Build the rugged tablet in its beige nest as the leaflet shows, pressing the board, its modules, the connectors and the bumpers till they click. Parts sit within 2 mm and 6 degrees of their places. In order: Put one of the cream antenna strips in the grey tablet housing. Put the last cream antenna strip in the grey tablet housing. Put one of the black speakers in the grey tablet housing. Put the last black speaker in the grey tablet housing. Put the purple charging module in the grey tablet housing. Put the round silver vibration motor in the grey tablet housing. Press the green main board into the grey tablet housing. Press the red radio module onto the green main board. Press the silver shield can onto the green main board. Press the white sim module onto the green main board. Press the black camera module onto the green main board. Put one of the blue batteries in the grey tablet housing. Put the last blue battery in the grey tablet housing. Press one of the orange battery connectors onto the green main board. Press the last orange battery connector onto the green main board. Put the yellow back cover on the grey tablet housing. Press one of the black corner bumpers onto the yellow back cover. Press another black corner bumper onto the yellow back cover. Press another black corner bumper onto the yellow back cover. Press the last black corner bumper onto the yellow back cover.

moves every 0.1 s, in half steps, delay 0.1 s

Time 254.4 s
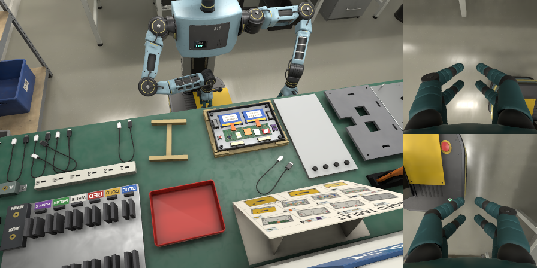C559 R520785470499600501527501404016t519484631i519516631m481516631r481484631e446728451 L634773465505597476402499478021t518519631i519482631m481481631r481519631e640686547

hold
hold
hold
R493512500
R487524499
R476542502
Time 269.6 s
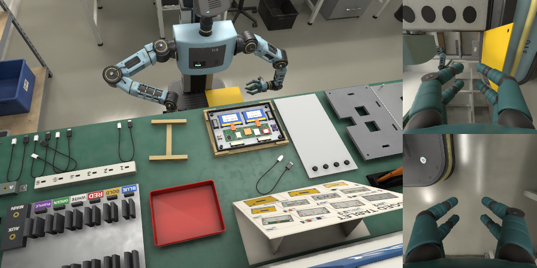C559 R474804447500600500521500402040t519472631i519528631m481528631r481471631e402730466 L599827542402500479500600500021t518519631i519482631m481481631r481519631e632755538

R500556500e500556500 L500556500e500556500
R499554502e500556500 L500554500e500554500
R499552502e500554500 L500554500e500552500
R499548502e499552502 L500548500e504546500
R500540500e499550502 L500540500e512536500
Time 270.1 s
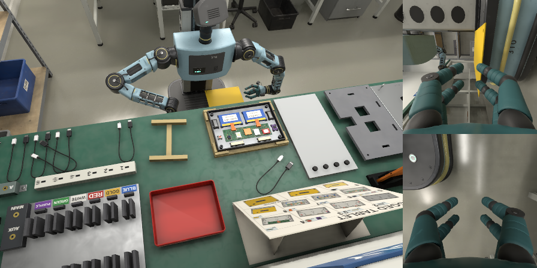C559 R474816447500600500521500402040t519472631i519528631m481528631r481471631e402742466 L599839542402500479500600500021t518519631i519482631m481481631r481519631e632767538

R498528499e499536502 L500528500e509524501
Le504512500
hold
hold
L497500501t500498500i500501500m500502500r500499500
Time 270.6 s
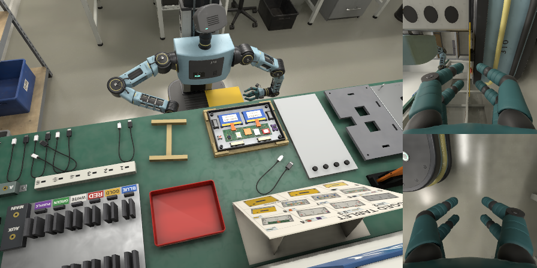C559 R474821447500600500521500402040t519472631i519528631m481528631r481471631e402749466 L599844542402500479500600500021t518519631i519482631m481481631r481519631e633772539

L482502499t500496499i500504499m500506499r500495499
L467502497501500498500t500490497i500513496m500514495r500487496
L453502493t500496498i500505498m500506498r500495498
L445500491t500502501i500498501m500497501r500502501
L441500491
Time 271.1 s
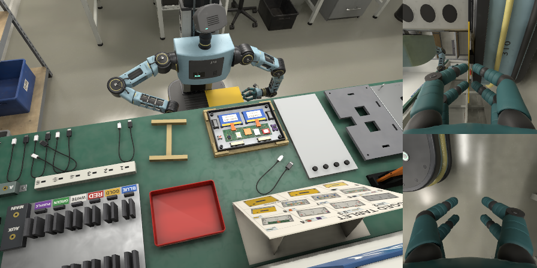C559 R474822447500600500521500402040t519472631i519528631m481528631r481471631e402749466 L593844542402500479500600500007t518512629i519489629m481490629r481511629e634771539

L443500490
L457500491
L472500493
L486500496
hold
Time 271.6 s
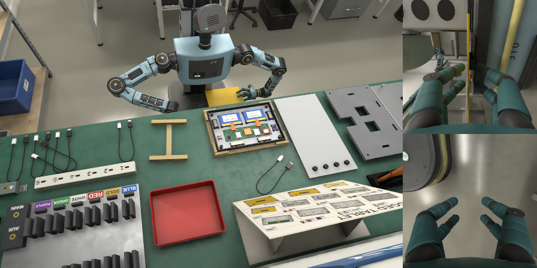C559 R474822447500600500521500402040t519472631i519528631m481528631r481471631e402749466 L584845540402500479500600500016t518516631i519484631m481484631r481516631e635769539

hold
Lt500494500i500505500m500505500r500495500
hold
Lt500494500m500505500r500495500
Lt500494500i500505500m500505500r500495500
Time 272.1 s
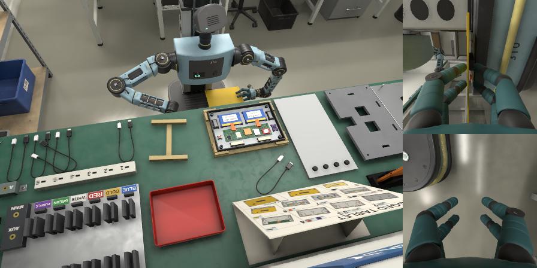C559 R474822447500600500521500402040t519472631i519528631m481528631r481471631e402749466 L584845540402500479500600500007t518511631i519488631m481488631r481512631e635769539

Lt500494500i500505500m500505500r500495500
Lt500495500i500505500m500501500r500495500
Lt500499500i500501500m500502500r500497500
Lt500488493i500518490m500519490r500483491
Lt500477485i500534476m500535476r500469477
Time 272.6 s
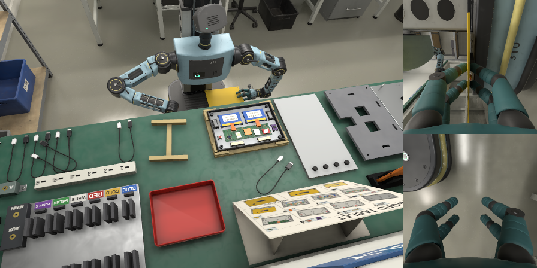C559 R474822447500600500521500402040t519472631i519528631m481528631r481471631e402749466 L584844540402500479500600500000t518506632i519490632m481490632r481506631e635769539

Lt500471478i500542463m500543463r500461465
Li500541464
Lr500463467
Lt501473480
hold
L501496503
L499492502
L499486502
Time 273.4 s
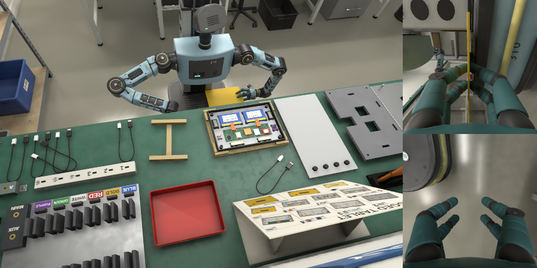C559 R474822447500600500521500402040t519472631i519528631m481528631r481471631e402749466 L584844540402500479500600500000t519504630i519492630m481493631r481504630e635769539

L500482500
L500480500
L500482500
L500484500
L500486500
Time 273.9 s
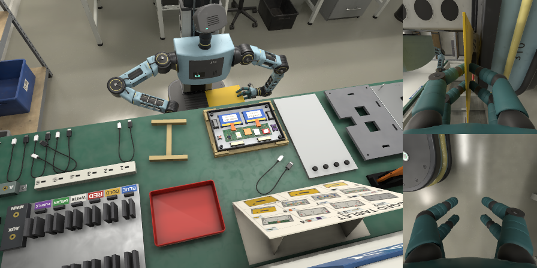C559 R474822447500600500521500402040t519472631i519528631m481528631r481471631e402749466 L583841540402501479501600500000t519503630i519492630m481493631r481504630e636765539

hold
L500496500499500502500
hold
Lt500474481
hold
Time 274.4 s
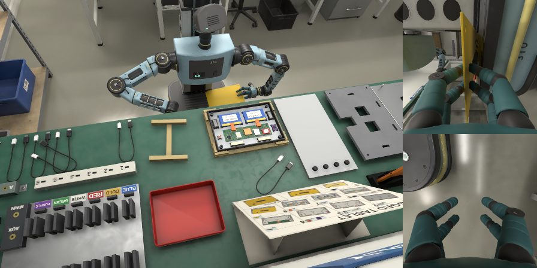C559 R474822447500600500521500402040t519472631i519528631m481528631r481471631e402749466 L584840540402500479500600500000t519503629i519492630m481493631r481504629e637764539

L499498502
L500494500
L499488497
L500480493
L500472488
L500466484
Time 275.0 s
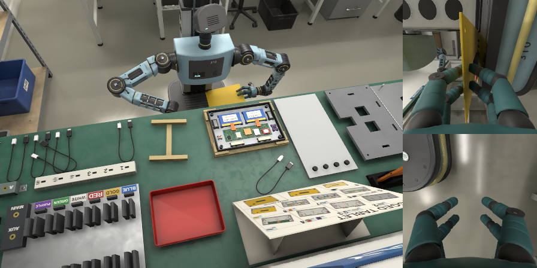C559 R474822447500600500521500402040t519472631i519528631m481528631r481471631e402749466 L584837539402500479500600500000t519503629i519492630m481492631r481504629e638762539

L501462482499498502500
L502458480
L502458480t500475482m500542462r500464468
L502460480
L501464482
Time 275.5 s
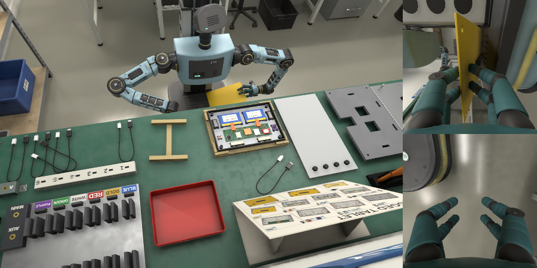C559 R474822447500600500521500402040t519472631i519528631m481528631r481471631e402749466 L584829535402500479500600500000t519503629i519492631m481492631r481503629e640754540

L500472484t500475483i500542462r500464469
L500478488
hold
hold
hold
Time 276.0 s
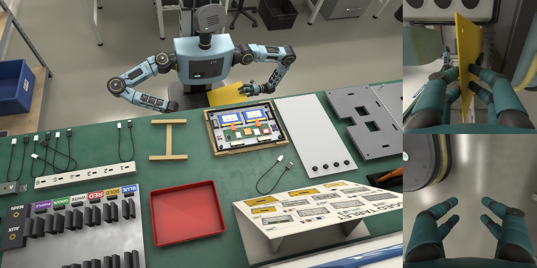C559 R474822447500600500521500402040t519472631i519528631m481528631r481471631e402749466 L584825532402500479500600500000t518503629i519492631m481492631r481503629e641748541

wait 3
R500498500 L500496500
R500490500e501492498 L500488500e501490498
R500478500e501480498 L500478500t500475484m500542461r500465470e498478499
R499466502e500466500 L500466500e500466500
R499454502e500458500 L499454502e500456500
